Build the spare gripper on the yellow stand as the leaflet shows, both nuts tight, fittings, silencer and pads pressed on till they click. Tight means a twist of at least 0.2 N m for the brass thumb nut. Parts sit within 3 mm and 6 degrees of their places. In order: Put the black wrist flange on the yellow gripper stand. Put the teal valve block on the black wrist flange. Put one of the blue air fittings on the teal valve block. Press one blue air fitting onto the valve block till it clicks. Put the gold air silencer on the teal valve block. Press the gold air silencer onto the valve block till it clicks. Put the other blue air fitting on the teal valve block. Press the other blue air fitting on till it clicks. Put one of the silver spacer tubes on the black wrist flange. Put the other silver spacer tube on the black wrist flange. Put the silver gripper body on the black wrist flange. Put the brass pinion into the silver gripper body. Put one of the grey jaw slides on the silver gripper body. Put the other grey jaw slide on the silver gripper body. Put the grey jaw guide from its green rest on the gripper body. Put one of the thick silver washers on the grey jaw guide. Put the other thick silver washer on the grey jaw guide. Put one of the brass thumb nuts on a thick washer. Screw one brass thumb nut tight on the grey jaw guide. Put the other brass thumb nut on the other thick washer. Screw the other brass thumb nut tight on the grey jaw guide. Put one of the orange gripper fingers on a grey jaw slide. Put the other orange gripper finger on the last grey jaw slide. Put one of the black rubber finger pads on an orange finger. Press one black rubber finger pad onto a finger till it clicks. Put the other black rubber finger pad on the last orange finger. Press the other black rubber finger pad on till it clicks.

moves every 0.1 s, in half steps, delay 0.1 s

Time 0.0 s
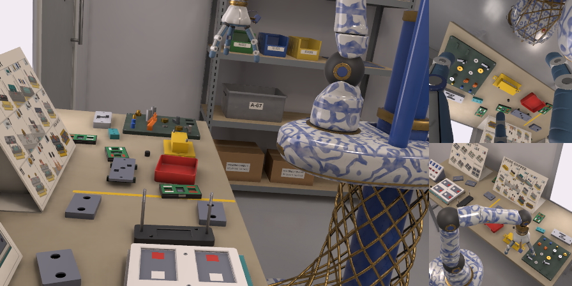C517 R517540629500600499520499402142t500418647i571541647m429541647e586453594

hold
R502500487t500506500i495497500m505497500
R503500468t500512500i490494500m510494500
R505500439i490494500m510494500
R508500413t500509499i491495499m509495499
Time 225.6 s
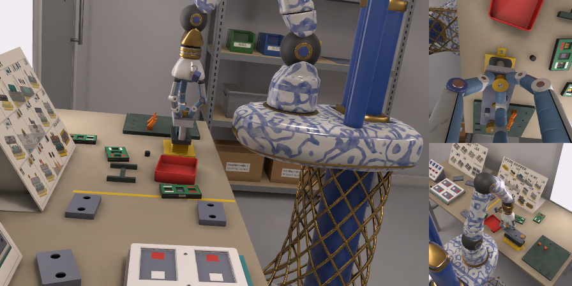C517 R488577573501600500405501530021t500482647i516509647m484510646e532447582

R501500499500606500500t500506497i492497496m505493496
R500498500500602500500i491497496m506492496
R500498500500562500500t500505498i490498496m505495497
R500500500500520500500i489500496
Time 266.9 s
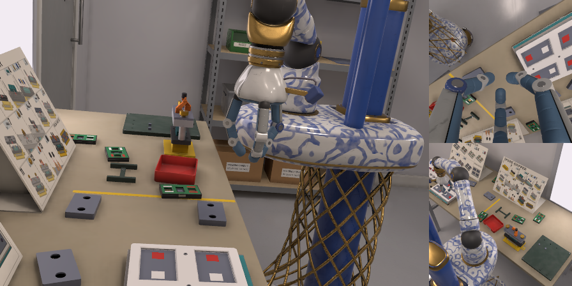C517 R524561444501600500420501440022t500481646i516509647m483510647e529474521

B507528500
B508534500
B509539500
B510543500
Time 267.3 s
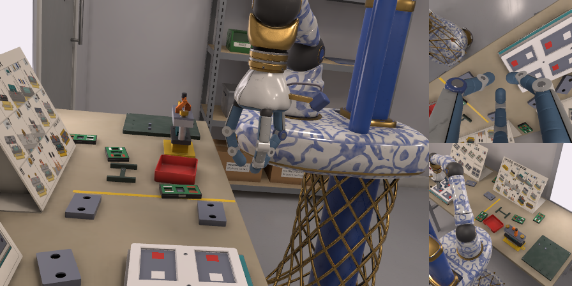C517 R524561429501600500420501440022t500481646i516509647m483510647e529474506

B511547500
B512550499
B512551500
B511550500
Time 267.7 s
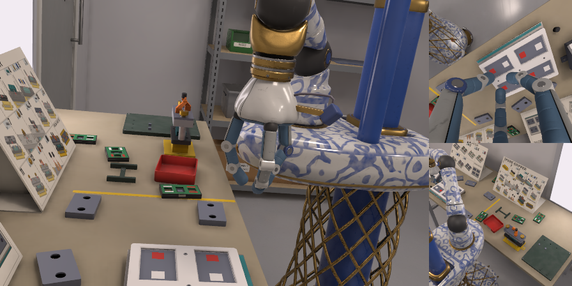C517 R523562406501600501420501440022t500481646i516509647m483510647e528474484

B512551500
B512549500
B511548500
B510544500
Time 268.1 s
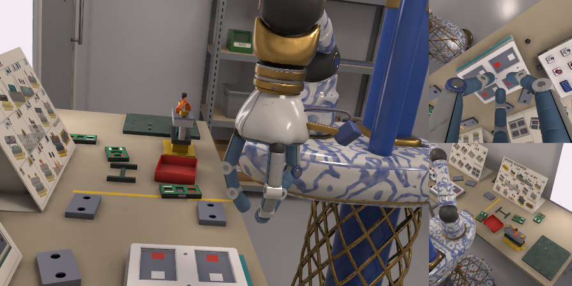C517 R523561381501600501420501440022t500481646i516509647m483510647e528474461

B509540500
B508535500
B507530500
B506525500
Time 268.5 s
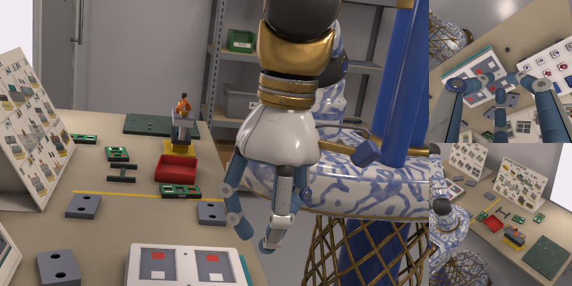C517 R522561368501600501420501440022t500481646i516509647m483510647e527474445

B504518500
B503511500
hold
hold
